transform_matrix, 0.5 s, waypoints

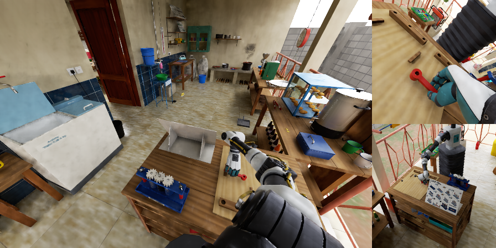R 213 -576 851, 0 0 -100, -59 81 0, 11, tips 16 34 124, 20 61 125, 3 58 125, -12 55 122, -28 56 109. Base. Head -40 36. Camera 59 -64 1547, 62 -52 -59, -64 -76 0
matrix: -0.809 -0.588 -0.001 0.213 -0.588 0.809 -0.004 -0.576 0.003 -0.003 -1.000 0.851; gripper: 0.011; thumb: 0.016 0.034 0.124; index: 0.020 0.061 0.125; middle: 0.003 0.058 0.125; ring: -0.012 0.055 0.122; little: -0.028 0.056 0.109
base: 0.000 0.000 0.000
head: -0.700 0.620

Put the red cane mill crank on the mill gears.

matrix: -0.953 -0.302 0.003 0.238 -0.302 0.953 -0.005 -0.594 -0.002 -0.006 -1.000 0.897; gripper: 0.000; thumb: 0.017 0.051 0.118; index: 0.020 0.050 0.122; middle: 0.004 0.053 0.123; ring: -0.012 0.052 0.121
